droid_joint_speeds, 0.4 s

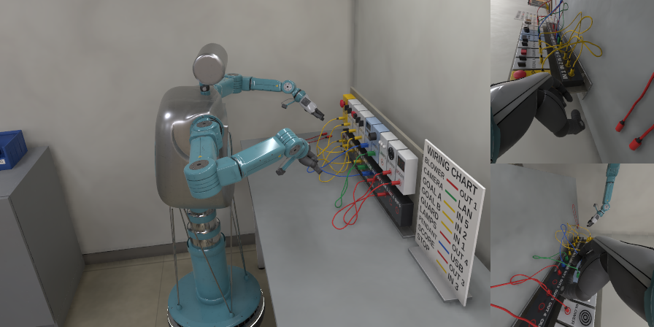R joints 103 98 -86 124 118 -48 -87, 441 -341 229, 67 1 -74, -1 100 0, 15, tips 17 26 106, 17 68 108, 6 43 74. L joints 83 69 -81 90 -76 33 100, 618 365 130, 64 16 -75, -25 97 -1, 12, tips 18 -28 106, 17 -66 108, 6 -43 74. Torso joints 269. Base. Camera 133 -1658 921, 4 90 -44, 99 -9 -9

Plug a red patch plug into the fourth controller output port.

[0.00, 0.00, 0.00, 0.00, 0.00, 0.00, 0.00, 0.85, 0.000, 0.000, 0.000, 0.000, 0.000, 0.000, 0.000, 0.000, 0.000, -0.29, -0.23, 0.25, -0.89, 0.64, 0.14, -0.94, 0.87, 0.000, 0.000, 0.000, 0.000, 0.000, 0.000, 0.000, 0.000, 0.000, 0.000, 0.000, 0.000, 0.000]
